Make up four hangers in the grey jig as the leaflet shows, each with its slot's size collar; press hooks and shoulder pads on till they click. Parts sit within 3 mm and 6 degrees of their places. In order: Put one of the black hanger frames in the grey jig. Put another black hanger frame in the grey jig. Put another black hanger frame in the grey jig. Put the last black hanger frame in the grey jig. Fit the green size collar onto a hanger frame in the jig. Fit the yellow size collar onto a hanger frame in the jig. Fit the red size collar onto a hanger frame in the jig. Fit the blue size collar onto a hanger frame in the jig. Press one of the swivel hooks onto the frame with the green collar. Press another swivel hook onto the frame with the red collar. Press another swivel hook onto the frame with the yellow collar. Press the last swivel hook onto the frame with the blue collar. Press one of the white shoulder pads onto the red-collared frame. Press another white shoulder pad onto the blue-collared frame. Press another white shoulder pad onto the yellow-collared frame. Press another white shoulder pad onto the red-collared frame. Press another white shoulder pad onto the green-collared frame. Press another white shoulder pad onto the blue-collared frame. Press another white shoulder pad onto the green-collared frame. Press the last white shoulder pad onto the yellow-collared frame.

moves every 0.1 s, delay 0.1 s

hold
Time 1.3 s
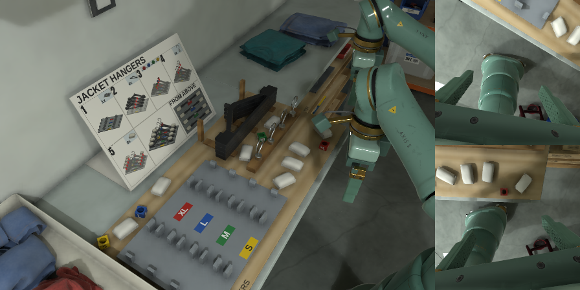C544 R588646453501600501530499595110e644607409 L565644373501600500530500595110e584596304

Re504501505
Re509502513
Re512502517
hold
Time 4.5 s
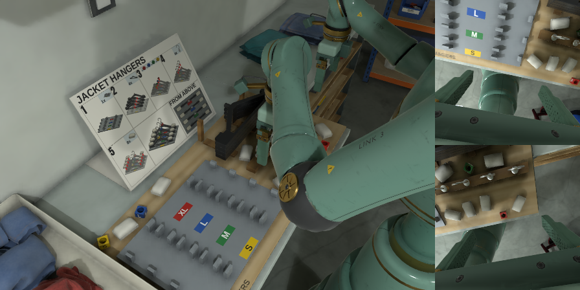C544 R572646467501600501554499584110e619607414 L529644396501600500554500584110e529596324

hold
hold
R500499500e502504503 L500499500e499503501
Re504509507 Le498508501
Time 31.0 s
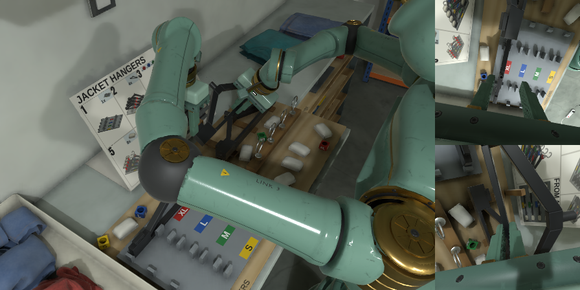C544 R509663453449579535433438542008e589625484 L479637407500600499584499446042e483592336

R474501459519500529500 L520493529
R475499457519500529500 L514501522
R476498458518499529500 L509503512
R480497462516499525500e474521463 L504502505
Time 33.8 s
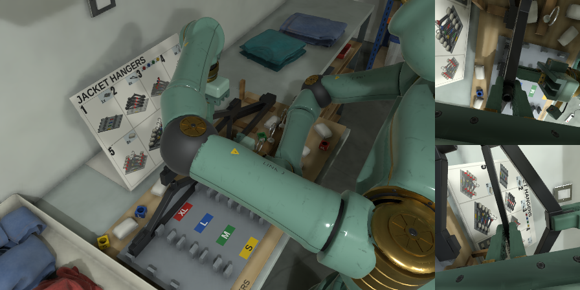C544 R489663421416498554501400499008e566648456 L489647421500600499584500446015e487597349

R501499500500500500522
hold
hold
L501500499
R504500497
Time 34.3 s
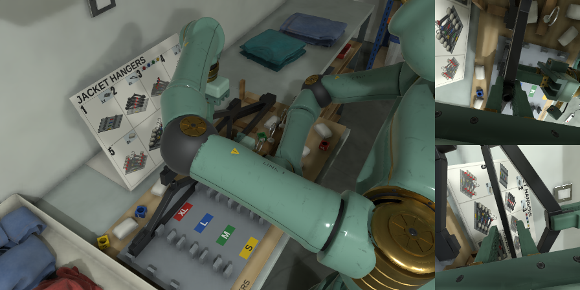C544 R489662421416499554501400499030e566648456 L489647421500600499584500446015e487597349

R512500492
R520499489500500499500 L499499497
R528498489499500498500 L496499492
R531498500496500494500e517513509 L489499481
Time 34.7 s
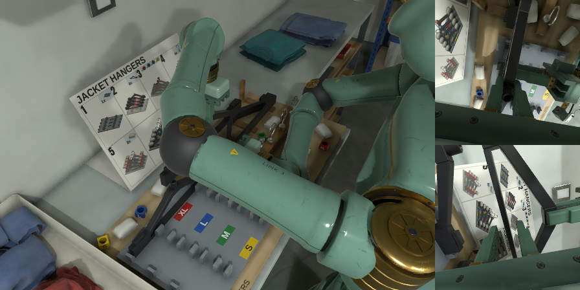C544 R494663418416499554500400499030e568652455 L488647421500600499584500446015e487597348

R530500519492500487500e523503523 L480499468
R530501536488501481500e532494536 L475499458
R533501547484501476500e540487543 L476499452
R533502551482501472500e543478545 L486499452501500499500
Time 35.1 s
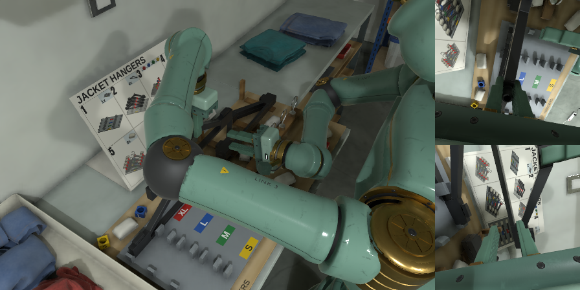C544 R507663425418521553482402511030e578654464 L481647408499600500584500446015e481598336

R529503550482500471500e541469542 L501500458502500498500
R524504548482500471500e537462536 L511505467502500498500
R520504547482501471500 L514513476501500498500
R518503546481501471500 L512525485501500498500
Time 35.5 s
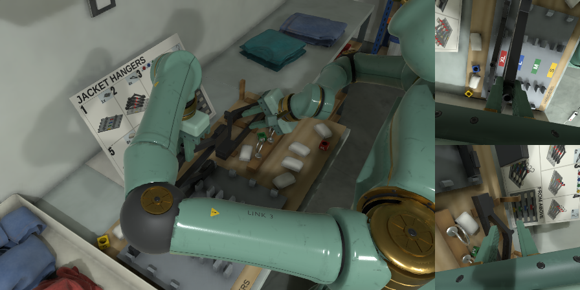C544 R519664446436565542445424534030e596642482 L479648390501600503584501446015e477600317

R517503544481501471500 L507540492
R514509540482500473500 L504543497
R508520533483500475500 L502537500
R502529525486501479500 L501527500
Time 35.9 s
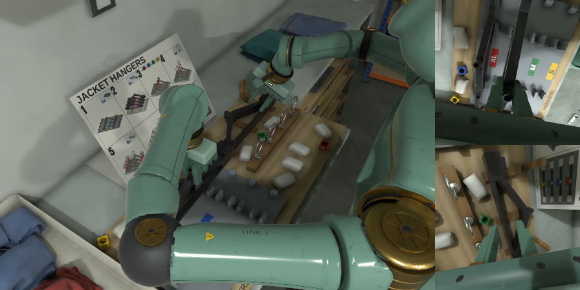C544 R525666463466591523423459548030e604630488 L483661386503600504584500446015e477609312

R497533517489500484500 L500518499
R496529511493500489500 L500509499
R498520506496500493500
R499510503498500496500
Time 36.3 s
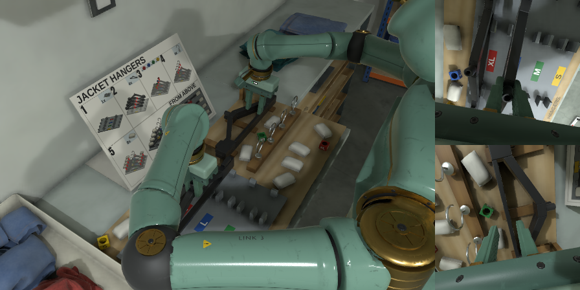C544 R525679474496600503416495553030e598632486 L483672386503600504584500446015e477615312

R500503501
hold
hold
hold
